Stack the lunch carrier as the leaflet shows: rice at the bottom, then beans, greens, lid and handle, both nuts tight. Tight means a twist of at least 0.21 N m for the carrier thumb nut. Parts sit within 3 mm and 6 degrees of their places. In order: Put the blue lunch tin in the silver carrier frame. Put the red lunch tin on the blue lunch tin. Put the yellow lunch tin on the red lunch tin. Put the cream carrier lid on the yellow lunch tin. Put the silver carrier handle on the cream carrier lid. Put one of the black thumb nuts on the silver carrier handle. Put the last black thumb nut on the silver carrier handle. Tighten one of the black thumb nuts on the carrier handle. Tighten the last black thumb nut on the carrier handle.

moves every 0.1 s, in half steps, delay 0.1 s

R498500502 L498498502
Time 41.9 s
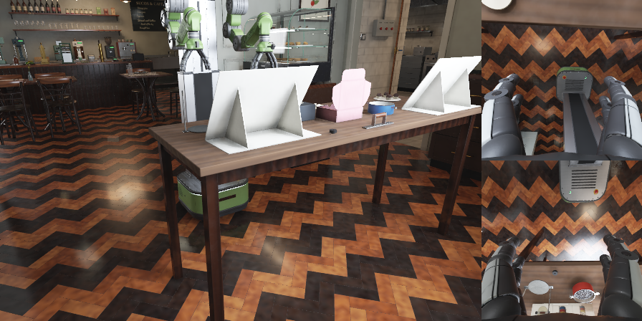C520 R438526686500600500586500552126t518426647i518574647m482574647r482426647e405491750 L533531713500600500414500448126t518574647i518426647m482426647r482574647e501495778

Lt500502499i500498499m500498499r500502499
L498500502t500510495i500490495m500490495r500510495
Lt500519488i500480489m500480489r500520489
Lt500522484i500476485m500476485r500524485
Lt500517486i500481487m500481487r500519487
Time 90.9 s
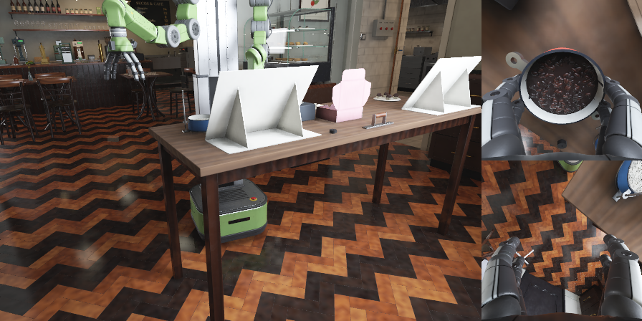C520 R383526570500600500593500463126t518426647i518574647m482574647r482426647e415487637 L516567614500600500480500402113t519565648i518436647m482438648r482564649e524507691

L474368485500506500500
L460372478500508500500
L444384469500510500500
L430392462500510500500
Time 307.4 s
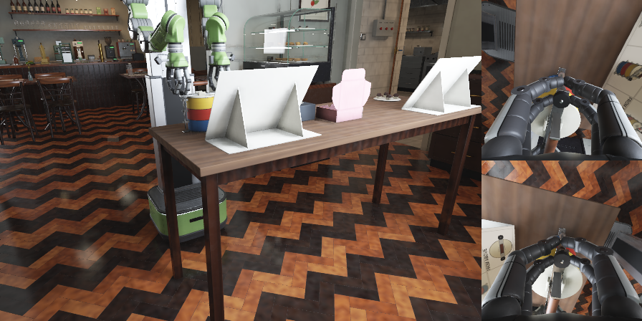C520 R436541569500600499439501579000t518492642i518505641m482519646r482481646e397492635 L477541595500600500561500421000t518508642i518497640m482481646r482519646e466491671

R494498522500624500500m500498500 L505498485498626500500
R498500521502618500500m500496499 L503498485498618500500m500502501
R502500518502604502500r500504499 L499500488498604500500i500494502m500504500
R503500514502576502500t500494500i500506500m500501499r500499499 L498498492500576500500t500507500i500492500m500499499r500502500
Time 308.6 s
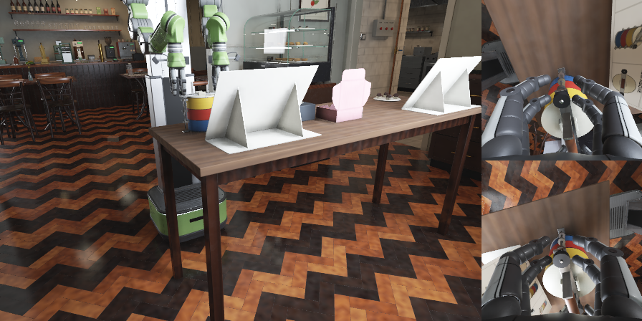C520 R436541570500600500449500586033t518475647i518525646m482525646r482475646e397493635 L478541594500600500551500414034t518525647i518475647m482475647r482526647e466491670

R512498491498376498500 L485498516500376500500
R513498495500384500500 L485498514500384500500
R514496497500396500500 L486498509500396500500
R512498499500424498500t500505500i500495500m500496500r500504500 L489498504500424502500t500495500i500505500m500505500r500494499
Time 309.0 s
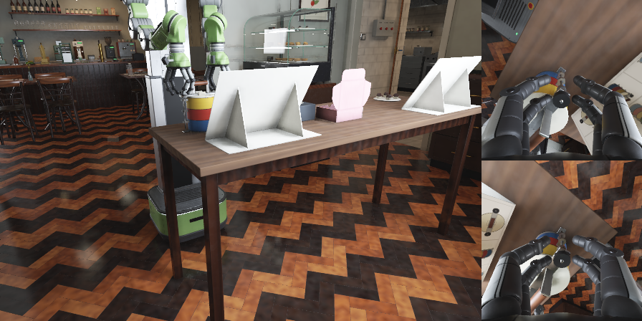C520 R439541568500600500405500530033t518475647i518525646m482525646r482475646e398490633 L475541597501600500595499470034t518525647i518475647m482475647r482526647e465494672

R506498501498458498500 L495500503500458502500
R498498502498506500500t500505500m500496500r500504500 L500500502502506500500t500495500i500505500m500505500r500494500
R491498504500554500500t500503500i500497500m500496500r500504500 L509498502500554500500t500498499i500503499m500504499r500496499
R485498507500590500500t500503499i500497499m500497499r500503499 L514498499500590500500t500490496i500514494m500516494r500486494
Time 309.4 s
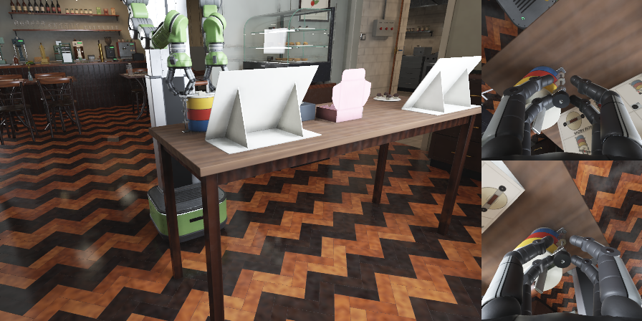C520 R439541568500600500402500520022t518481647i518520646m482522646r482479646e399489633 L474541596500600500598500480023t518519646i518480646m482479647r482521647e464494672

R484498512500612500500t500508497i500488496m500488496r500512496 L516498497500612500500t500483492i500524489m500526488r500475488
R485498514500622500500t500514494i500480492m500479492r500520492 L514498491500622500500t500484493i500523489m500528487r500473487
R487498517500624500500t500512495i500482493m500479492r500521492 L512498489500624500500t500492497i500512495m500526489r500475489
R490498519500624500500t500493503i500509504m500498501r500502501 L510496488498624500500t500510505i500486507m500501501r500499501
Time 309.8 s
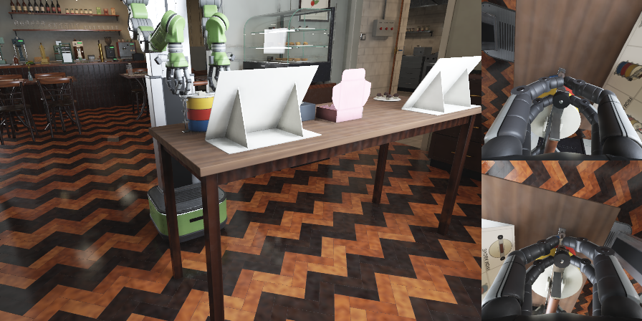C520 R437541569500600500439501579000t518492643i518506641m482520646r482481646e397492635 L477541595500600501561501421000t518508641i518497639m482481646r482518645e465491671

R494498522500624500500 L505496485498624500500m500502501r500499502
R498498521500618500500 L501498485498618500500
R502500518502604502500m500496500r500504500 L499500488500606500500
R503500514502576502500t500494500i500507500m500502499r500499499 L498500492500578500500t500507501i500492501m500498500r500503500
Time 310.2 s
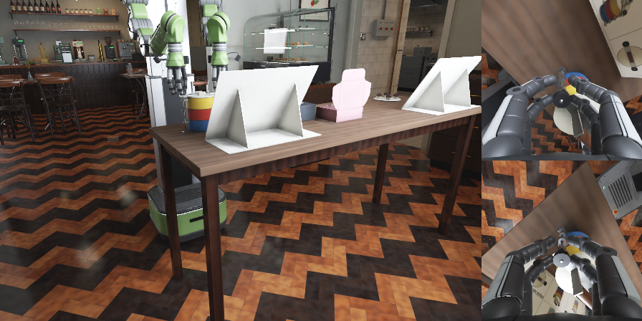C520 R436541573500600499527501596018t518483647i518517647m482521647r482479648e396497637 L478541591500600500472500404018t518517646i518483646m482480647r482522648e466486667

R502500508500542500500t500492500i500508500m500504499r500496499 L497500497500540500500t500508500i500492500m500495499r500504498
R499500504500516500500m500505499r500496499 L494500501498514500500t500506500m500495499r500503498
Rr500497499
Rr500499500 L497496505m500499500r500501499
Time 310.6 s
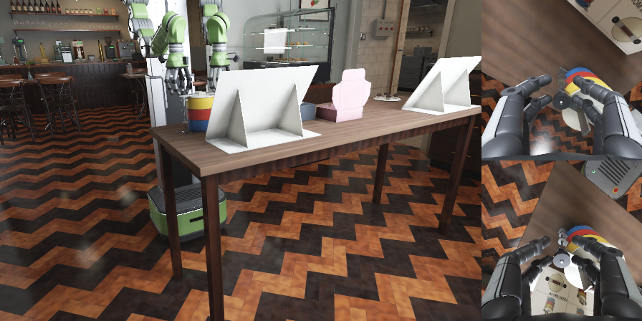C520 R436541574500600500545500589033t518475647i518525647m482525646r482475646e396498638 L478541590500600500455500411033t518525646i518476646m482475647r482526647e466485667

L499498504500500500500
R500498502m500499500 L501498504r500499500
Rm500499500
hold
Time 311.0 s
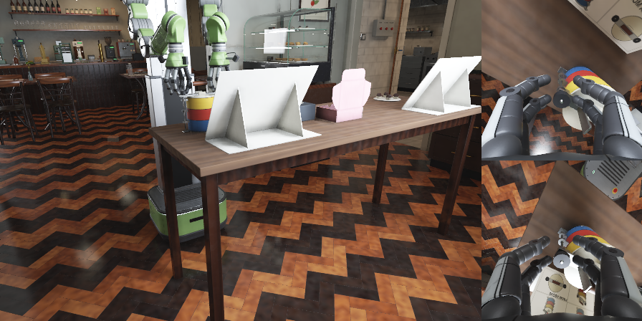C520 R436541574500600500545500589034t518475647i518525647m482525646r482475647e396498638 L478541590500600500455500411034t518525646i518475646m482475647r482526646e466485667

hold
L500498502
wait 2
L501498504
hold
R500498502500494500500 L501498504500494500500
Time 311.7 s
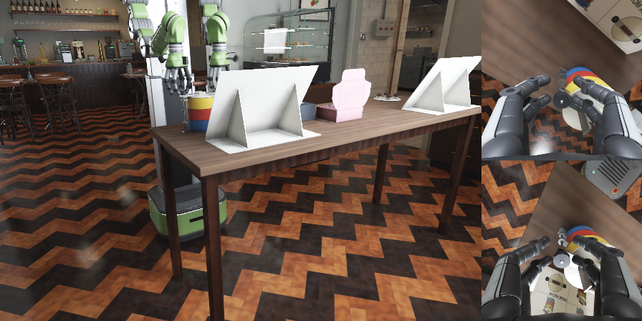C520 R436541574500600500545500589034t518475647i518525647m482525646r482475647e396498638 L478541590500600500455500411034t518525646i518475646m482475647r482525646e466485667

R498498498500466500500 L502498508500464500500
R497498495500436500500 L501498514500428500500
R498500490500410500500 L500498518500400500500
R499498488500398500500 L498498521500386500500
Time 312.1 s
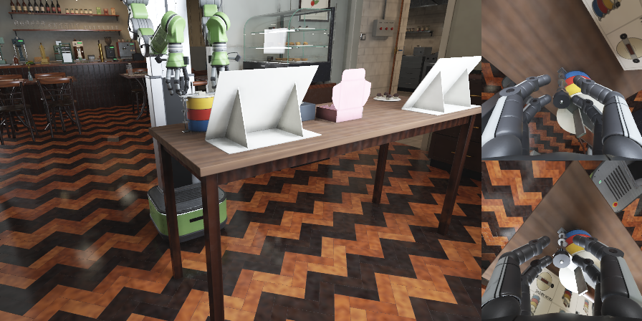C520 R436541573500600500507500600034t518475647i518525647m482525646r482475647e396496637 L478541592500600500497500400034t518525646i518475646m482475647r482525646e466488668

R503498487500392500500 L496500521500382500500
R505496487498392498500 L492500520500380500500
R510496488498390498500 L489498515500380500500
R510498492500392500500 L485500514502382500500
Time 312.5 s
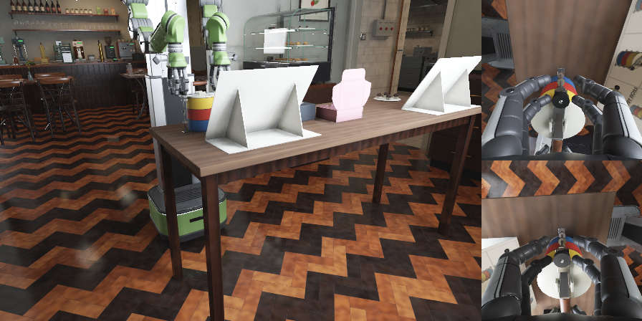C520 R437541569500600500436500576034t518475647i518525647m482525646r482475647e397493635 L477541595500600499573500432034t518525646i518475646m482475647r482525646e465492671

R511498494500404500500 L486498509502392500500
R509500496500420500500t500503500i500497500m500498500r500503500 L487498507500410500500t500498500i500502500m500503500r500498500
R506498499498448498500t500505500i500495500m500495500r500505500 L491498506500444500500t500495500i500504500m500505500r500496500
R502498502498482498500t500505500i500495500r500505500 L497500505500480500500i500504500m500505500
